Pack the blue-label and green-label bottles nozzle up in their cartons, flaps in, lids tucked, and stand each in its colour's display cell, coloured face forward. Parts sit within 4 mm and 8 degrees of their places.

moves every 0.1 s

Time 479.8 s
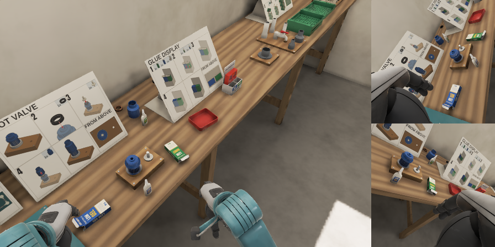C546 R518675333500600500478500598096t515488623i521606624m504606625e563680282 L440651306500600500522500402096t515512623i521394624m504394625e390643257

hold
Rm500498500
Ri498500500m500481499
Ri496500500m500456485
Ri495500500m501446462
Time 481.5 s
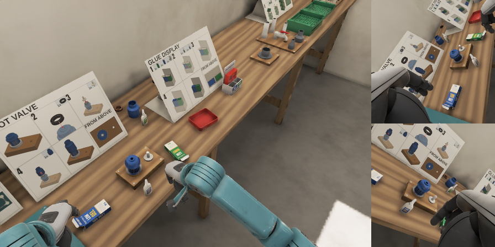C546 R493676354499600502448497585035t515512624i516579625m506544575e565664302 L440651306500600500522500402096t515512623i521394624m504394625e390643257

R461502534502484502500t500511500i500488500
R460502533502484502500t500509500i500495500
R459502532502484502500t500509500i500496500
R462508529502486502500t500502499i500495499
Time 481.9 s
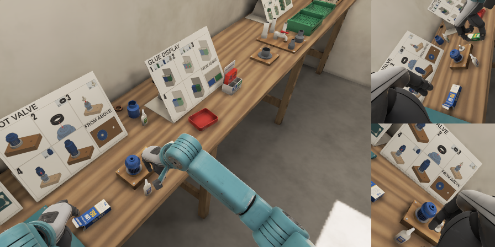C546 R476677368497600503430495571018t515523624i516570625m506544574e554653309 L440651306500600500522500402096t515512623i521394624m504394625e390643257

R466516526502487502500t501514497i502481496m500500497
R476523518502491501500t500502500i499499500m500499500e477482503
R489526509502496501500t500510498i500494498m500500499e492492502
R498520504t499496502i498508502m500500501e501500500
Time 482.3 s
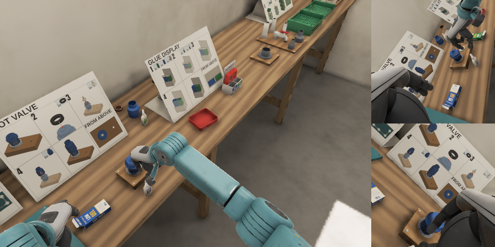C546 R468687374495600504423494563006t515531623i516561623m506543573e544645311 L440651307500600500522500402096t515512623i521394624m504394625e390643257

R500509501
Rt500495501m500500501
Ri500502500
hold
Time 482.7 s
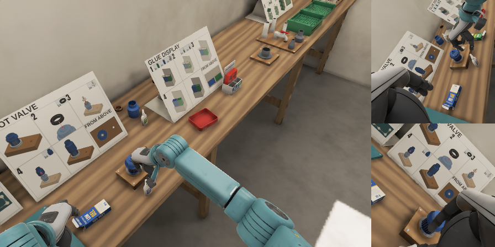C546 R468688374495600505423493563014t515526624i515567625m506544574e544646310 L440651306500600500522500402096t515512623i521394624m504394625e390643257

R501509501500502500500t500499500
R503523502500506500500e501505497
R503529501500506500500e501506497
R502525500e500505498
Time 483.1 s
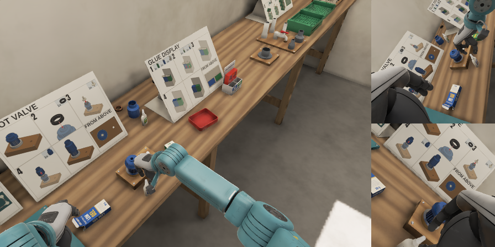C546 R469695375495600505427493568015t515526624i515567625m506544574e544647310 L440651306500600500522500402096t515512623i521394624m504394625e390643257

R500516499e500502499
R500507500
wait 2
Rt500501500
Rt500505500i500496500
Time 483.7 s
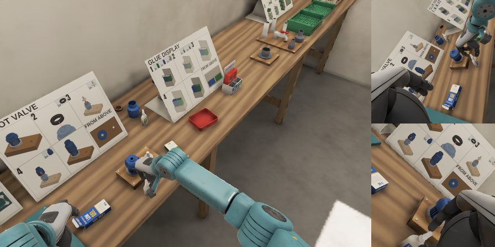C546 R469700375495600505427493568014t515526624i515567625m506544574e544648309 L440651306500600500522500402096t515512623i521394624m504394625e390643257

hold
Rt500505500i500496500
Rt500504500i500496500
Rt500504500i500496500
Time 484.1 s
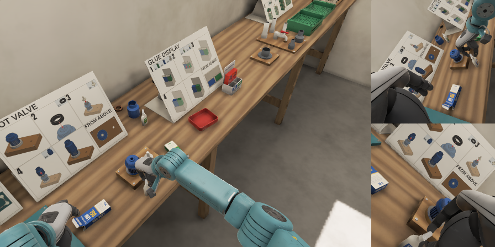C546 R469700375495600505427493568006t515532624i515563625m506543574e544648309 L440651306500600500522500402096t515512623i521394624m504394625e390643257

Rt500504500i500496500
Rt500504500i501495500
Rt500504500i501495500
Rt500504500i501495500
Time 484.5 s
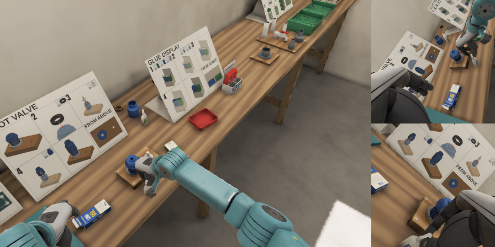C546 R469700375495600505427493568000t515536624i516557626m506543574e544648309 L440651306500600500522500402096t515512623i521394624m504394625e390643257

Rt500501500i500499500
Rt500504498i500496498m500500499
Rt501508497i501492497m500500497
hold
